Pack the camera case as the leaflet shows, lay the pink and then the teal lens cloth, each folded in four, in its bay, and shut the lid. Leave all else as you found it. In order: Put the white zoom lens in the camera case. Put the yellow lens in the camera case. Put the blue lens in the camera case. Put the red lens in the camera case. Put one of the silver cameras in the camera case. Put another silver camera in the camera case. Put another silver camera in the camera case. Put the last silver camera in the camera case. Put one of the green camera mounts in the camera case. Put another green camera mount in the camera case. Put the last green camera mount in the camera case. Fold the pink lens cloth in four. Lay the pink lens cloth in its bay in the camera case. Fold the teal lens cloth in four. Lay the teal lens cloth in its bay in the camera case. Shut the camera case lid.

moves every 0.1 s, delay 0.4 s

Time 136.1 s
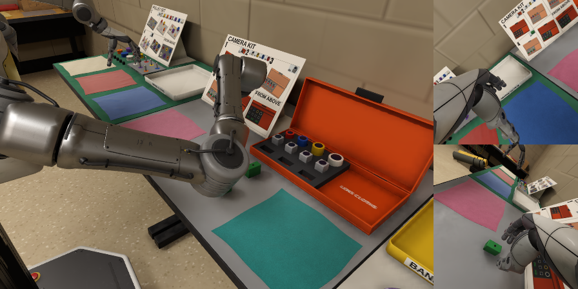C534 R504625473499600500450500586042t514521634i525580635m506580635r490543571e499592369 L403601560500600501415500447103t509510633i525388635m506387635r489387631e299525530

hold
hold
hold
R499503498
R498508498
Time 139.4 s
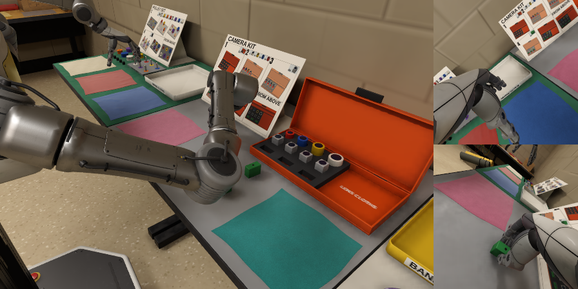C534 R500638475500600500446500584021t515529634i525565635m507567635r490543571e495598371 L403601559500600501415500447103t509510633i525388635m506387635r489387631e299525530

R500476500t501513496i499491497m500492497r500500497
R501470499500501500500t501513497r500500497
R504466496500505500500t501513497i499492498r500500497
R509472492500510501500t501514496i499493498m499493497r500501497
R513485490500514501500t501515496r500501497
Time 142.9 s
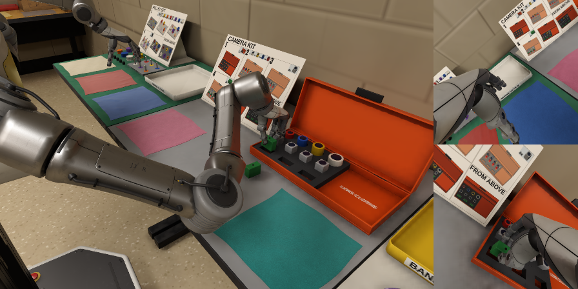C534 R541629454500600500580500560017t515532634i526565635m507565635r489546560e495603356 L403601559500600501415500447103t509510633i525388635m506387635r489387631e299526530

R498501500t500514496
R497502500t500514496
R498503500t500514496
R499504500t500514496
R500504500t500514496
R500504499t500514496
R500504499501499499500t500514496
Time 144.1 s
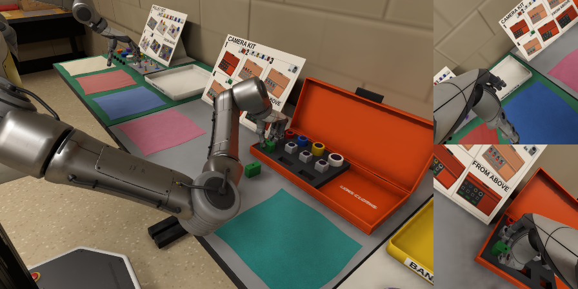C534 R540633454500600500580500560017t515531634i526565635m507565635r489546560e494605356 L403601559500600501415500447103t509510633i525388635m506387635r489387631e299526530

R500502499t500515496
Rt500515496
Rt500515496
Rt500515496
R500499499t500515496
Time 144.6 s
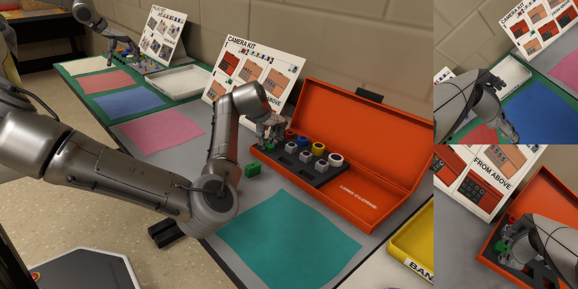C534 R540635454501600501580499560017t515531634i526565635m507564635r489546560e493606356 L402601559500600501415500447103t509510633i525388635m506387635r489387631e300526530

Rt500515496
Rt500515496
Rt500515496
Rt500509498i499496499m500497499
Rt500502500i500499500m500499500
Rt500499500i500501500m500501500
hold
Ri500501500m500502500
Rt500500499i500502500
Rt500497499i500504500m500506500
R500500499t499496500i500504500m500507500
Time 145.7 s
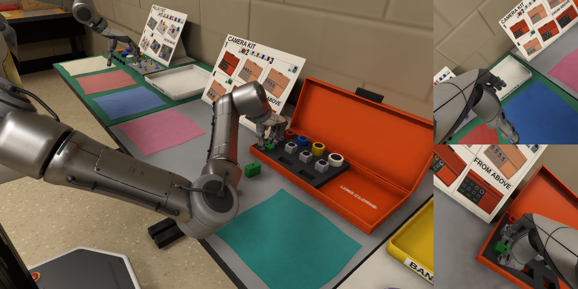C534 R540635454501600501580499560020t515529635i526566635m507565635r489546560e493606356 L403601559500600501415500447103t509510633i525388635m506387635r489387631e299526530

Rm500508500
Rt500499500m500508501
Rt500502500m500508502
hold
hold
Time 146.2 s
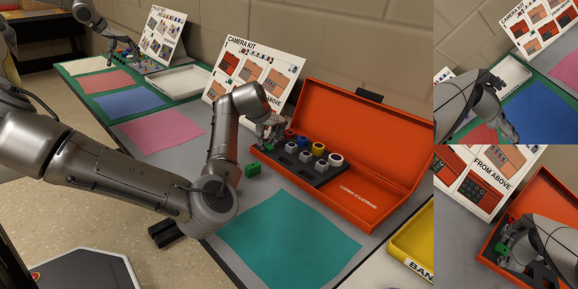C534 R540635454501600501580499560027t514526634i526570635m507567633r489546560e493606356 L402601559500600501415500447103t509510633i525388635m506387635r489387631e300526530

Rm501508503
hold
R501500499
R500496499m500507502
R500489498499500501500m500507502
R500480498499499501500
R499479498499498501500
R498486498i500502500m500499499r500498504
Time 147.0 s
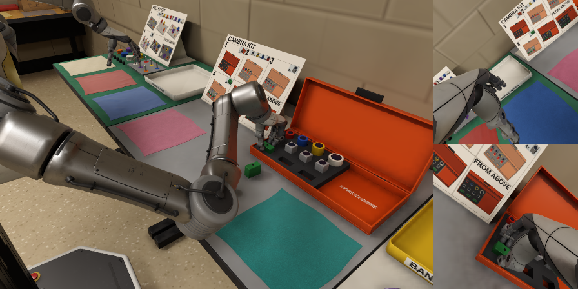C534 R540635454501600501580498560027t515527634i526570635m507570635r489546560e493606355 L402601559500600501415500447103t509510633i525388635m506387635r489387631e300526530

R499495498i500503500m500497499r501497507
Rr501498507
Rt500501500r500499506
R498499498500498500500t500498500i500504500m500503500r500500504
R495497493500493500500t499495500i500506500m500505500
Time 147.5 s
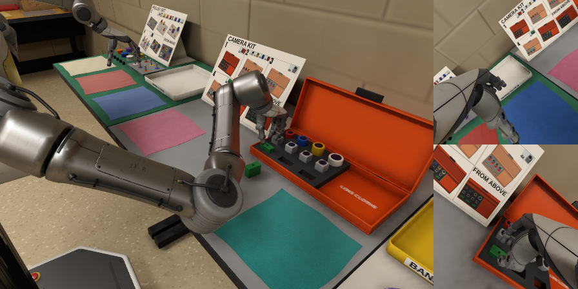C534 R540628454500600500579500562031t515527634i526571635m507576636r489546561e495603356 L402601559500600501415500447103t509510633i525388635m506387635r489387631e299526530

R493496489501487500500
R493495486501484500500
R492496486500483501500
R492497487500482501500
R493498488500482501500
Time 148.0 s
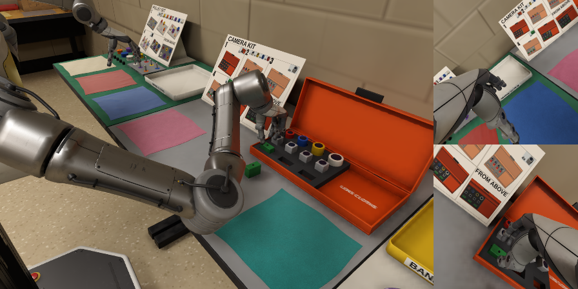C534 R539628453500600499576500565036t514525634i526577635m507577635r489543571e495602354 L403601560500600501415500447103t509510633i525388635m506387635r489387631e299526530

R494498488501482501500
R495499489501482500500
R495499489500483500500
R495499490500483501500
R496499490500482501500
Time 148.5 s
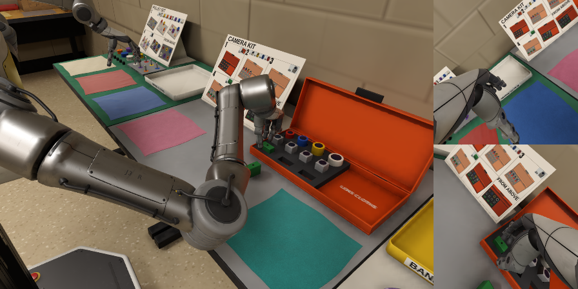C534 R535626446500600500552500585041t514522634i526579635m507579635r489543571e496600343 L403601559500600501415500447103t509510633i525388635m506387635r489387631e299526530

R496499490500482501500
R496499490500482500500
R495499490501482500500
R495499490501483501500
R495499489500483501500
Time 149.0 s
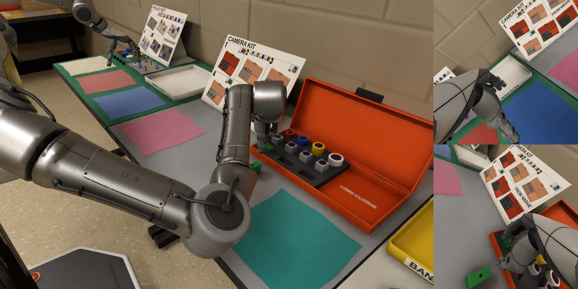C534 R532626441500600500522500598041t514522634i526579635m507579635r489543571e497596337 L403601559500600501415500447103t509510633i525388635m506387635r489387631e299526530

R495500490500482501500
R495500491500482500500
R495500490500483500500
R495500490500483500500
R495500491499483501500
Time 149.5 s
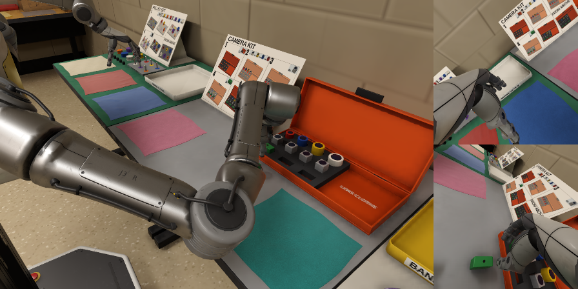C534 R530626436500600500490500599041t514522634i526579635m507579635r489543571e498592334 L403601559500600501415500447103t509510633i525388635m506387635r489387631e299526530

R495501492499485501500
R495503492500488500500
R496506492500491500500
R497508493
R498508495
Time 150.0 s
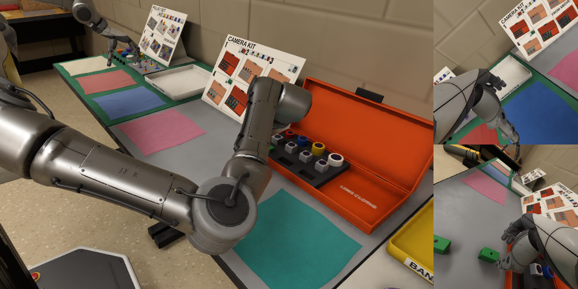C534 R527627431500600500456500590041t514522634i526579635m507579635r489543571e499589336 L403601559500600501415500447103t509510633i525388635m506387635r489387631e299526530

hold
R499501499500500500500
hold
hold
R499502498500499500500
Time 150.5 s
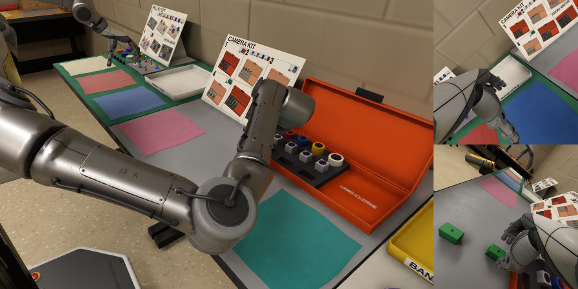C534 R526630428499600500447500585041t514522634i526579635m507579635r489543571e499591335 L403601559500600501415500447103t509510633i525388635m506387635r489387631e299526530

R498507498
R498512498
R498515499
R499513499
R500509499
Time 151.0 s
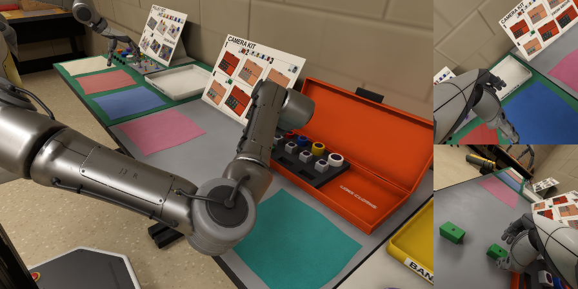C534 R525631428499600500446500584041t514522634i526579635m507579635r489543571e499591335 L403601559500600501415500447103t509510633i525388635m506387635r489387631e299526530

R500504499
hold
hold
hold
Rt501504500i500497500m500496500
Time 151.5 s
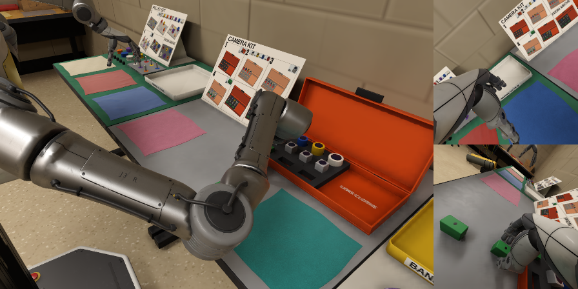C534 R525638428499600500446500584041t514522634i526579635m507579635r489543571e497594335 L403601559500600501415500447103t509510633i525388635m506387635r489387631e299526530

Rt501506500i500496500m500495500
Ri500496500m500495500
Rt501504500i500496500m500495500
Rt501504500i500496500m500495500
Ri500496500m500495500
Rt501504500i500496500m500495500
Ri500496500m500495500
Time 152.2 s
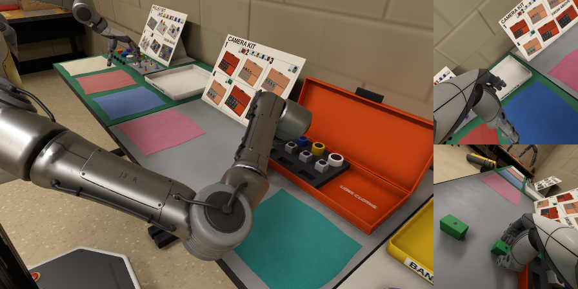C534 R525638428499600500446500584031t515527634i526575635m507574635r489543571e497594335 L403601559500600501415500447103t509510633i525388635m506387635r489387631e299526530

Rt500501500i500496500m500499500
Rt500499500i500496500
Ri500498500
Rt501507498m499495498
Rt501513497i499497499m499493498r500500497
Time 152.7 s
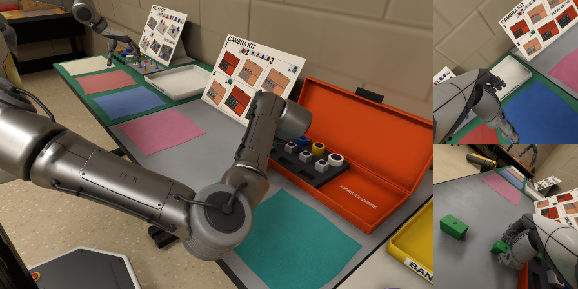C534 R525638428499600500446500584020t515532634i526569635m507567636r489543571e497594335 L403601559500600501415500447103t509510633i525388635m506387635r489387631e299526530

Rt502516496i499495498m499492497
Rt501515496i499494498r500500497
R499496499t501514496m500492497r500500497
R499491499t501514496r500500497
R500483499t501514496r500500497
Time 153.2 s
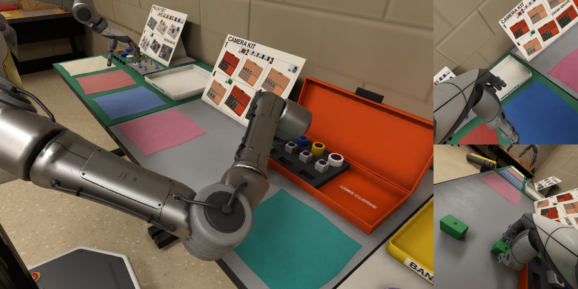C534 R525638428499600500446500584018t516532634i526567636m507566635r489543570e497594335 L403601559500600501415500447103t509510633i525388635m506387635r489387631e299526530

R500475499t501514496r500501497
R502469499501503500500t501514496r500501497e506483498
R504466500501508500500t501514496r500501497e506483497
R507472501500512500500t501514496r500501498
R508486501500516500500t501514496r500501499
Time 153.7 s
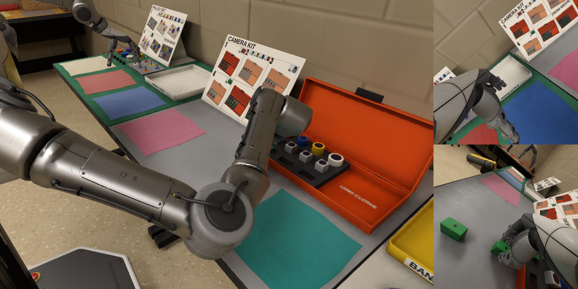C534 R525635428500600500446500584018t516533634i526567635m507566636r489544565e498593335 L403601559500600501415500447103t509510633i525388635m506387635r489387631e299526530

R510497502500518500500t500514496r500502499
R510501502500519500500t500514496
R510500502501519499500t500514496
R510500501501519499500t500514496
R510500501500518500500t500514496
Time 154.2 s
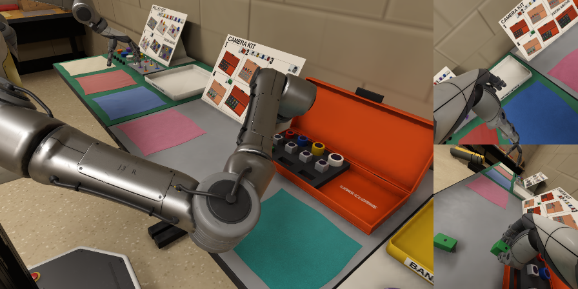C534 R528621429500600500461500592017t516533634i526567635m507566636r489545561e500586332 L402601559500600501415500447103t509510633i525388635m506387635r489387631e299526530

R510500502500518500500t500514496
R510500503501519499500t500514496
R510501503501519499500t500514496
R510501502500518500500t500514496
R510500502500518500500t500514496
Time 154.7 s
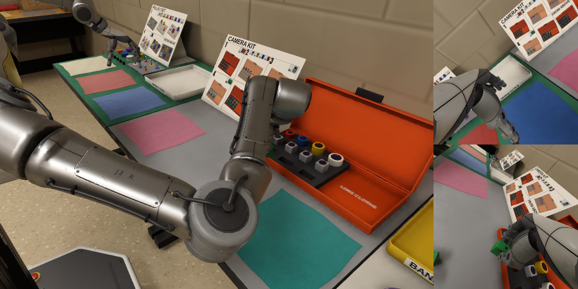C534 R534622431499600500497500600017t516533634i526567635m507566636r489547560e498588330 L403601559500600501415500447103t509510633i525388635m506387635r489387631e299526530

R510499502500519499500t500514496
R510499502500519499500t500514496
R511499502500518499500t500514496
R511500502500518499500t500514496
R511500502500519499500t500514496
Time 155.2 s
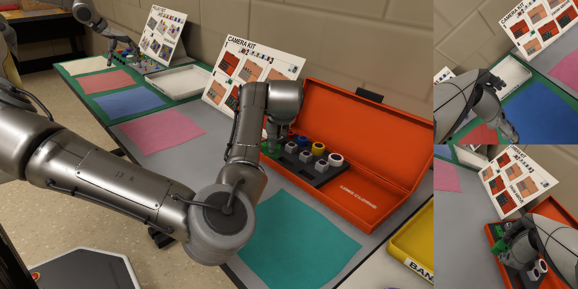C534 R539622432499600500528500596017t516533634i526567635m507566636r489547560e498590330 L403601559500600501415500447103t509510633i525388635m506387635r489387631e299526530

R510500502500519500500t500514496
R510500502500518500500t500514496
R510500502500517499500t500514496
R509506502500515499500t500514496
R507515502500511500500t499513496
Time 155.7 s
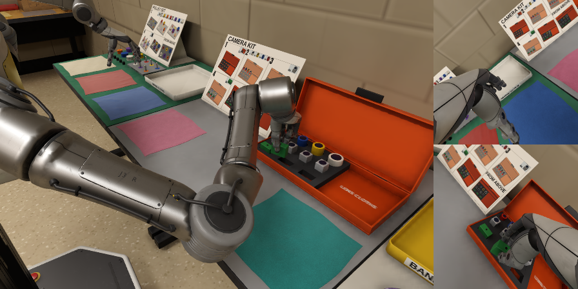C534 R546622434500600501559499581017t516533634i526567635m507566636r489547560e497594334 L403601559500600501415500447103t509510633i525388635m506387635r489387631e299526530

R506519502500506500500t499513496
R504515501t499513496
R501509500t499513496
Rt499513496
R500500499t499513496
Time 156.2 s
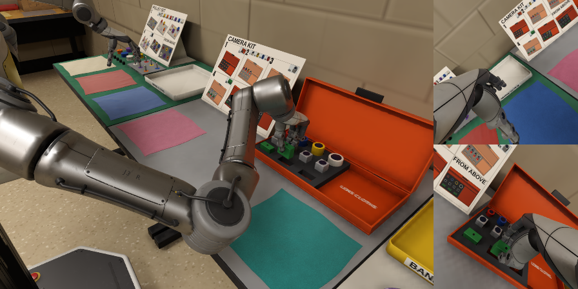C534 R551625436500600501579500561017t516533634i526567635m507566636r489547560e497597340 L403601559500600501415500447103t509510633i525388635m506387635r489387631e299526530

Rt499513497
Rt499513497
Rt499514496
Rt499514496i499494498
R500500499t499514496
